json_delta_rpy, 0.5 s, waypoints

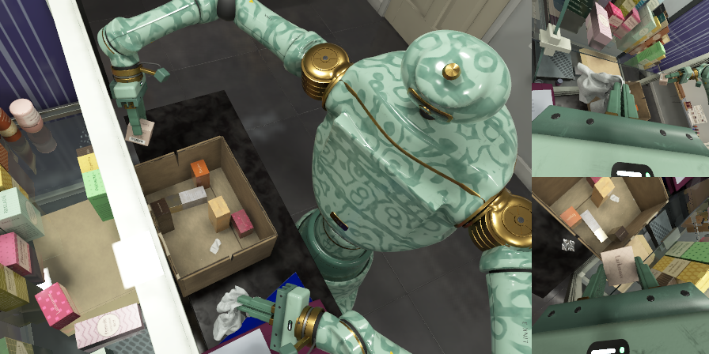R 412 -490 374, 19 40 -90, 59 68 43, 48. L 496 16 411, 40 -82 -41, -58 -58 57, 3. Base. Camera 633 102 1171, -40 -31 -86, -74 66 11

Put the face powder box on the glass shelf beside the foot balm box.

{"right": {"position": {"x": 45.0, "y": -39.7, "z": -10.0}, "rotation": {"roll": -6.2, "pitch": 23.7, "yaw": -51.5}, "grip": 0.35}, "left": {"position": {"x": 0.7, "y": -0.1, "z": 0.3}, "grip": 0.05}, "base": {"forward": -0.4, "left": 0.1, "turn_left": 0.0}}
